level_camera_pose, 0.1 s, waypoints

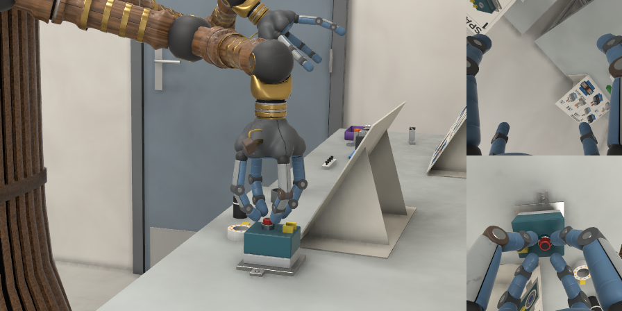R 74 387 1431, 1 100 0, -38 1 92, 35, tips 0 -28 179, 27 0 179, 0 27 179, -27 0 179. L 217 153 2110, 76 64 -14, -62 77 15, 195, tips 0 110 179, 110 0 179, 0 -110 179, -110 0 179. Camera 1341, 0 19 98, 100 -2 0
R518597608501600500462501592035t500500500i500500500m500500500r500500500 L554538777576564486438577515195t500500500i500500500m500500500r500500500

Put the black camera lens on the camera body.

R519588611511599494459510591051t500492500i508500500m500508500r493500500 L554538778576564485438577515195
